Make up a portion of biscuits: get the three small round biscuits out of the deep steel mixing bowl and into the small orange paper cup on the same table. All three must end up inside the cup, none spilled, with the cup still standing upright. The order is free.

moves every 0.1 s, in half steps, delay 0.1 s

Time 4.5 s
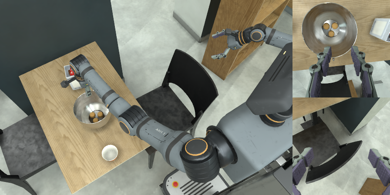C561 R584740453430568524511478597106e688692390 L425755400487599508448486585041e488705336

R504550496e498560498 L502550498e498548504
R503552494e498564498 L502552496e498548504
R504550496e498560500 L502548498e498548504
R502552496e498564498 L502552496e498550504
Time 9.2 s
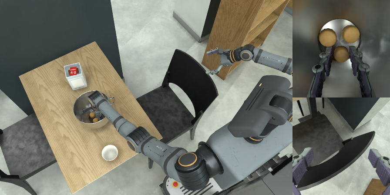C561 R584771453430568524511478597106e689721391 L430817397488599509456486588033e492746333

L507430491
L513398489500502502500
L514374484500504504500
L516362480503508506500
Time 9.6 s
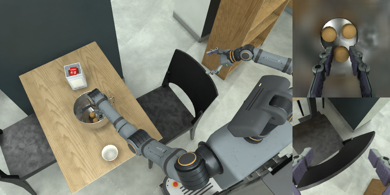C561 R584771453430568524511478597106e689721391 L431803396487599510457485589033e493751329

L517362470503514510500
L520366458503518514500
L523384435504522518500
L527410409506528521500
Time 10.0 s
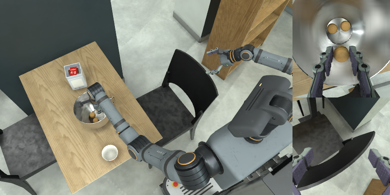C561 R584771453430568524511478597106e689721391 L433785392481597513464481591033e492755323

L532446386505532524500
L535480372501536524500
L538512367494536519500
R502498496 L538536369487538511500
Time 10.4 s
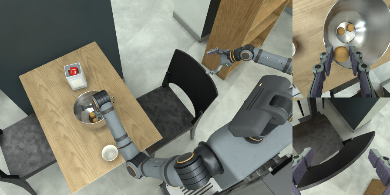C561 R584771453430567524511478597106e689721391 L438776375471594519482475595033e490762298

L539556373480538500500
R502498498 L538570379475538493500
L534578386472536487500
L533580392472536483500
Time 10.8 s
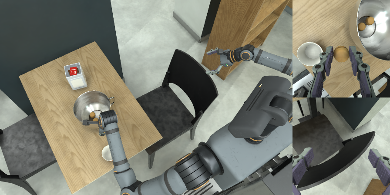C561 R584771453430567524511478597106e689722391 L445785356472595516503484599033e485754272

L530576402474532483500
L525564417478528484500
L518546438483520488500
L510526463
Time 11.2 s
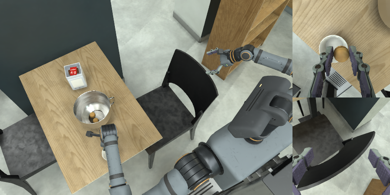C561 R584771453430568524511478597106e689722391 L449797340483598506520498598033e483744259

hold
L503502492498502498500
hold
hold
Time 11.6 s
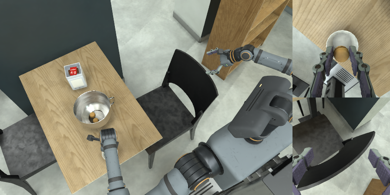C561 R584771453430568524511478597106e689722391 L450799339485599504523500597033e482743258

L504524500
L504550502
L504572504
L504574502
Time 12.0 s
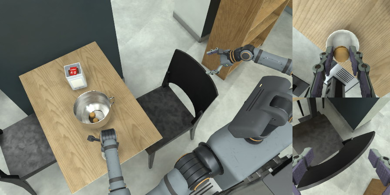C561 R584771453430568524511478597106e689722391 L450803339485599504523500597033e487750260

L502560500
L502542498500500502504
L502524498
hold
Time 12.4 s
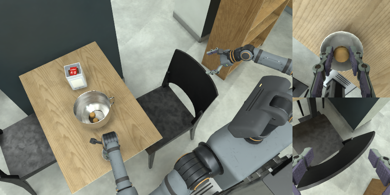C561 R584771453430568524511478597106e689722391 L450813339485599503523500597034e492756262

hold
hold
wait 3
L500496500
hold
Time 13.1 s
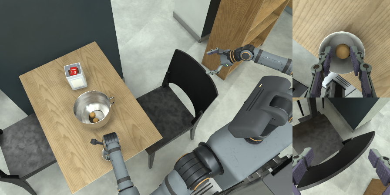C561 R584771453430568524511478597106e689722391 L451814339485599504523500597037e492757263

hold
hold
L502474498
L500448500
L495414513504502504500
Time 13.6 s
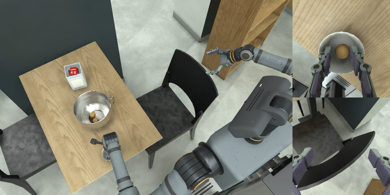C561 R584771453430568524511478597106e689722391 L451812339485599504523500597037e491755262

L491396529507504507505
L485392550514506519500
L481400564519508528500
L477412571524510534500
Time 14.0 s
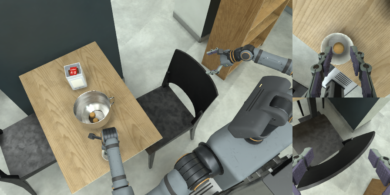C561 R584771453430568524511478597106e689722391 L449797344479597508525497597042e485749263

L476420577524512538500
L473424585524514538500
L470428598520516536500
L465436610513516529500
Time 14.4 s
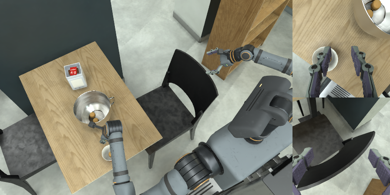C561 R584771453430568524511478597106e689722391 L444783359460589524534490594042e487756270

L464450620502516520500
L465470626491516507500
L469488626481516494500
L476502611478516486500
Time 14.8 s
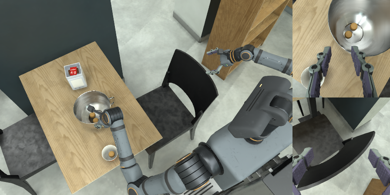C561 R584771453430568524511478597106e689722391 L438777375456586526541493591042e495766299

L485506588478514486500
L494506555485508490500
L499502526
L501500508498502498500
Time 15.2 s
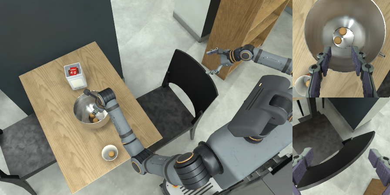C561 R584771453430568524511478597106e689722391 L435778389464591519546500589042e496761317

hold
hold
hold
hold
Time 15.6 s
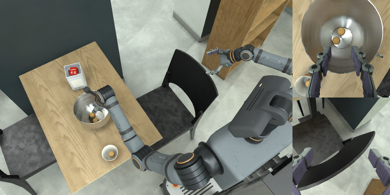C561 R584771453430568524511478597106e689722391 L435778389464592519547500588042e497761318

L488524503
L475550511
L458584519
L448604526
L443618530
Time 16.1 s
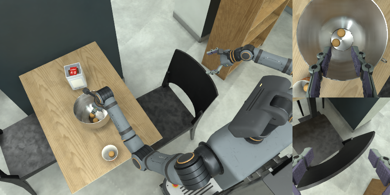C561 R584771453430567524511478597106e689722391 L431786391465592519547500588042e496760319

L445622528502500502500
L456620523
L471614513
L486594505
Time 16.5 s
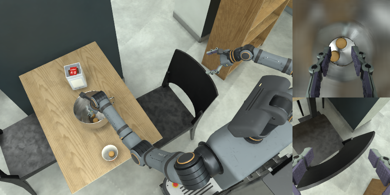C561 R584771453430568524511478597106e689722391 L422808396465592519547500588042e495757324

L494568501
L500540498
hold
hold
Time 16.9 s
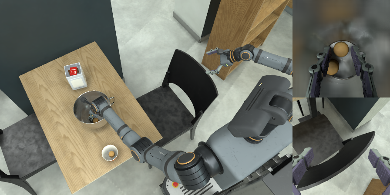C561 R584771453430568524511478597106e689722391 L421817397464591519547500588042e496756325

hold
hold
L500498498500500500488
hold
hold
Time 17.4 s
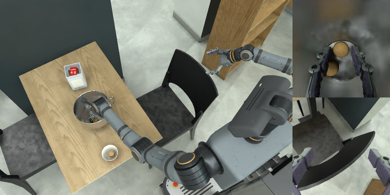C561 R584771453430568524511478597106e689722391 L421817397464591519547500588037e496757325

hold
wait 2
L502494498
L502472496
L504444496
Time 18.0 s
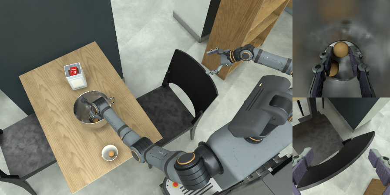C561 R584771453430568524511478597106e689722391 L421817397464591519547500588033e496757325

L507408491500500502500
L511380489500500504500
L513362487501500508500
L514354482503500512500
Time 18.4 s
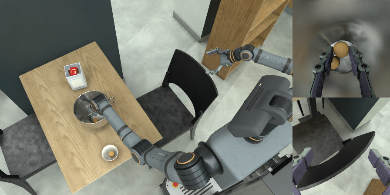C561 R584771453430568524511478597106e689722391 L422803396463591520547500588033e496758322

L519358468504500518500
L525368449505502524500
L538396420505502530500
L547428394504502534500
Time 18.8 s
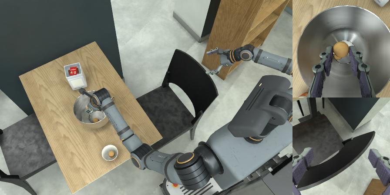C561 R584771453430568523511478597106e689722391 L426782391454586522547503588033e496762314

L555466376501502532500
L559496369497502528500
L559526369488502515500
L557548373478500504500
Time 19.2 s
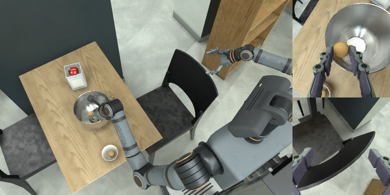C561 R584771453430567524511478597106e689722391 L434776373440576524547510587033e499769290

L556568381469498491500
L552580388464496482500
L549586396459494474500
L544586405459494472500
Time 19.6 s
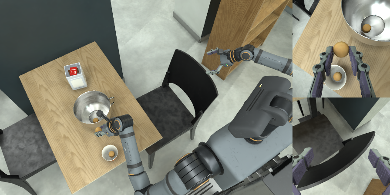C561 R584771453430567524511478597106e689722391 L443786355442581511547522585033e500767275

L538576418463494474500
L531562432469496477500
L521540455
hold
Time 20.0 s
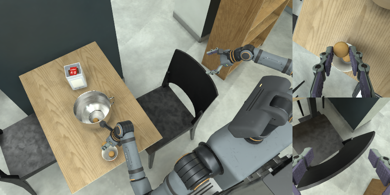C561 R584771453430568524511478597106e689722391 L449798342454588494549531582033e502767271

hold
L502500496
hold
hold
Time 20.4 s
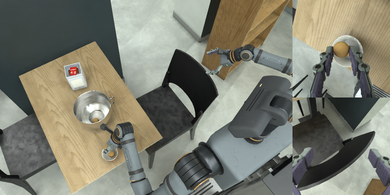C561 R584771453430568524511478597106e689722391 L450800341456589491549532581033e502767271

L496518496
L490536497498500498500
L490552497
L494550499
L498540498
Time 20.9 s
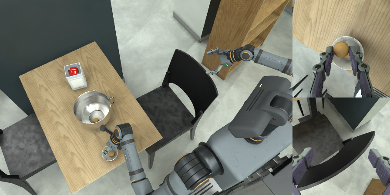C561 R584771453430568524511478597106e689722391 L448805341457590490549533581033e504769272

L500530498502500500505
L500516498502500502500
L500508498
hold
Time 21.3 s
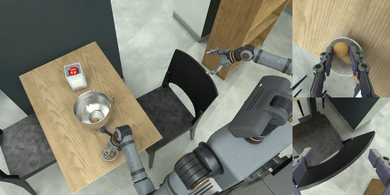C561 R584771453430568524511478597106e689722391 L448810341457590491549532581037e506770272

hold
hold
L500474500
L496446504500500500504
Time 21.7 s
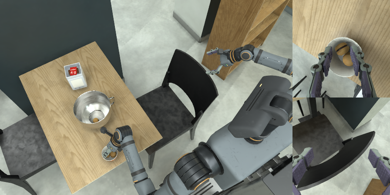C561 R584771453430568524511478597106e689722391 L448810341456589491549532581038e506770272

L484410522505502506500
L472390537511502509500
L457380553518504516500
L446380564522504522500
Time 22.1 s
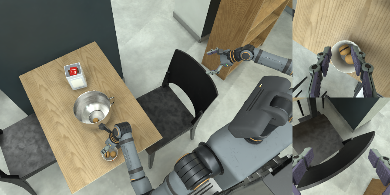C561 R584771453430568524511478597106e689722391 L446797344454588494549531581042e499767275

L440386575524504522500
L439394585524502518500
L440414601517500504500
L448436614509498493500
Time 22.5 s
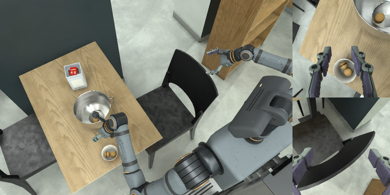C561 R584771453430568524511478597106e689722391 L436780356445583506547526584042e494765286

L457464625498496478500
L469486628488496467500
L479504623484496459500
L488514614481496458500
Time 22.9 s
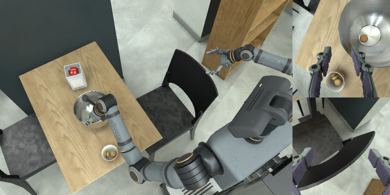C561 R584771453430568524511478597106e689722391 L428774375455589503548521585042e493759317

L492516595482496464500
L498514575485496471500
L501508546490498483500
hold
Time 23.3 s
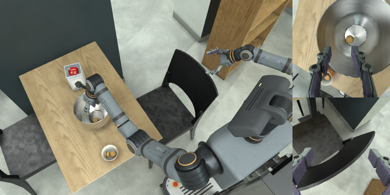C561 R584771453430568524511478597106e689721391 L426777390474596493549520585042e491743335

hold
hold
L500500498
hold
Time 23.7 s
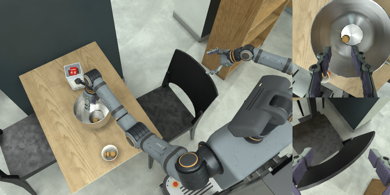C561 R584771453430568524511478597106e689722391 L427777392476597492550520584042e491742336

hold
hold
L499524494500502498500
L497552492500504498500
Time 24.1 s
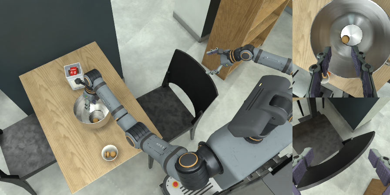C561 R584771453430568524511478597106e689722391 L426777393476597492550519584042e491742336

L495588488498508498500
L493610489498510500500
L493626489498510500500
L495630488498510500500
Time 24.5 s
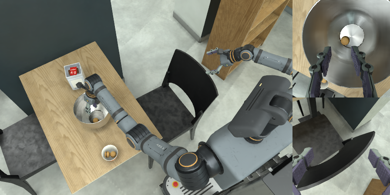C561 R584771453430568524511478597106e689722391 L426790391477597491553520582042e492745335

L497624490500508500500
L499610492500508500500
L499586494
L502562496
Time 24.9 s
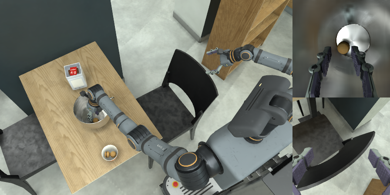C561 R584771453430568524511478597106e689722391 L425810390477597491557521580042e492744335

L502536498
hold
hold
hold
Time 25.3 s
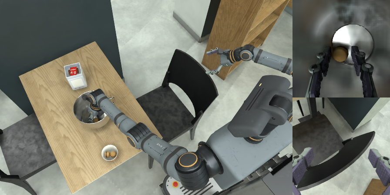C561 R584771453430568524511478597106e689722391 L425816390477597492558521579042e492743337

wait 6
L502498496500500500489
hold
hold
hold
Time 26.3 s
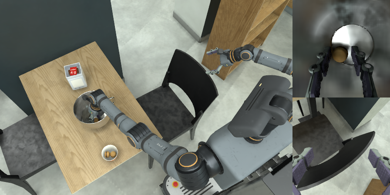C561 R584771453430568524511478597106e689722391 L425816390477597492558521579038e492743337

hold
hold
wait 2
L504484496
L504460496500498500500
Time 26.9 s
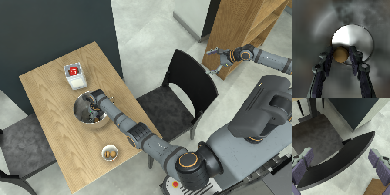C561 R584771453430568524511478597106e689722391 L425816390477597492558521579034e492743336

L504428498504494502500
L504394498509492505500
L506378495515488512500
L504370496522488520500
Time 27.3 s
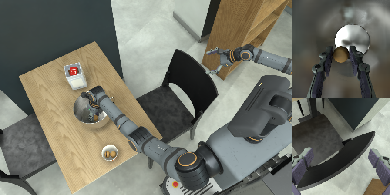C561 R584771453430568524511478597106e689722391 L425803391474597495554519582034e493749332

L503378494529486525500
L505386489533486529500
L510400481535486528500
L517412466535486528500
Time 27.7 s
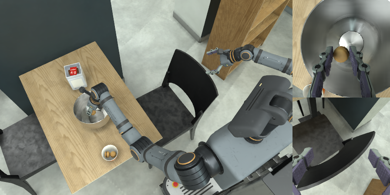C561 R584771453430568524511478597106e689722391 L426784390460591508546512588034e496758323

L527430447537486528500
L538450424537484526500
L550474402539484524500
L559496389538482520500
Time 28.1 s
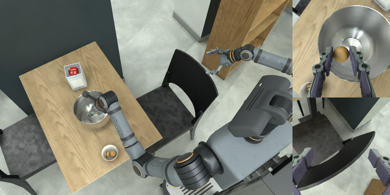C561 R584771453430568523511478597106e689722391 L431775380446581522537500593034e498767304

L564518383538482514500
L566538384537480508500
L565556389536480502500
L563570393536480498500
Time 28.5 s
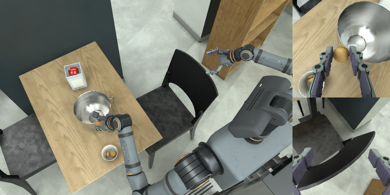C561 R584771453430567524511478597106e689722391 L441780362437571531528484595034e497763269

L562578397536480494500
L560584401533482490500
L557580412531484489500
L551572426527486489500
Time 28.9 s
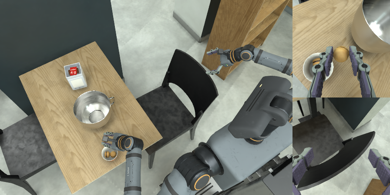C561 R584771453430567524511478597106e689722391 L450792346434566537518465592034e488737246

L537552446519490490500
L523530467511494493500
hold
hold
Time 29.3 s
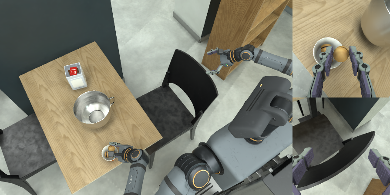C561 R584771453430568524511478597106e689723391 L455799340435565540512457589034e484727244

hold
hold
L486516503495498494500
L477534508493498491500
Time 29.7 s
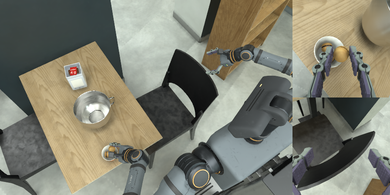C561 R584771453430568524511478597106e689723391 L455799340436566540511457590034e485728244

L477552510493500489500
L487556509
L497548506
L500536504500500498504
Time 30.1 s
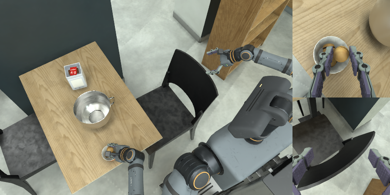C561 R584771453430568524511478597106e689722391 L452808342439570537509460591034e498746243

L502520500
hold
L502502498
hold
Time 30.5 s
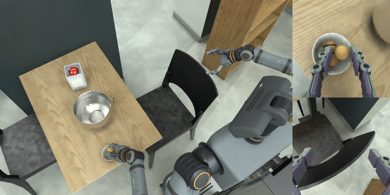C561 R584771453430568524511478597106e689722391 L452810342439570537509460591038e503750243

hold
hold
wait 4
L498498498
hold
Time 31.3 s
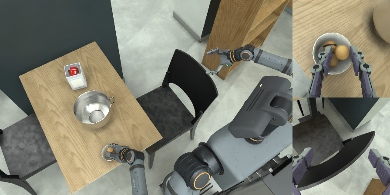C561 R584771453430568524511478597106e689722391 L452810342439570537509460591038e503750243

hold
hold
hold
L502480498
L502458498498500502500
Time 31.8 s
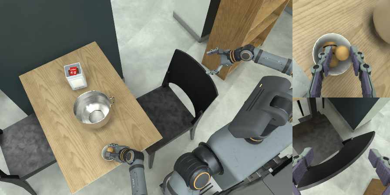C561 R584771453430568524511478597106e689722391 L451810342439570537509460591038e502750243

L508428495490496503500
L511406491485494506540
L519396486479490506540
L520394484475490509540
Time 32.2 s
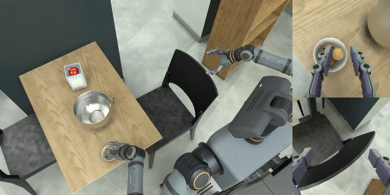C561 R584771453430567524511478597106e689723391 L453797341437571531507466594046e488736245

L518408484477490508540
L515426486481492506532
L509452489
L503474494494496503500
